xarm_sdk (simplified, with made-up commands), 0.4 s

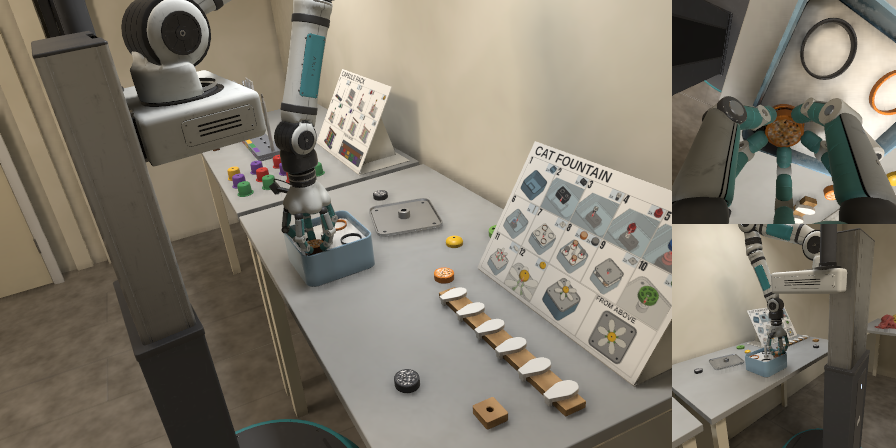R 272 46 94, 0 0 -100, 84 -54 0, 38, tips 0 -27 146, 25 -8 146, 17 22 146, -16 22 146, -25 -8 146. Base. Camera -122 -983 686, 36 82 -45, 87 -46 -14
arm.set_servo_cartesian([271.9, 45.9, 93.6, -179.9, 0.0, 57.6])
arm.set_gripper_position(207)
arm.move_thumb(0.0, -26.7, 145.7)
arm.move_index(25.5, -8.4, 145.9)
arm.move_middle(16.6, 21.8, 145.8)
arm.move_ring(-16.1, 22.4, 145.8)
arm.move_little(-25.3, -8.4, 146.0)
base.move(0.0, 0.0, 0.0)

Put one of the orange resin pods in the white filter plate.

arm.set_servo_cartesian([271.6, 46.0, 90.0, -179.9, -0.1, 57.6])
arm.set_gripper_position(129)
arm.move_thumb(0.0, -25.0, 145.1)
arm.move_index(22.1, -7.1, 144.9)
arm.move_middle(14.5, 18.9, 144.8)
arm.move_ring(-14.6, 19.5, 144.8)
arm.move_little(-21.7, -7.1, 144.9)
base.move(0.0, 0.1, 0.0)
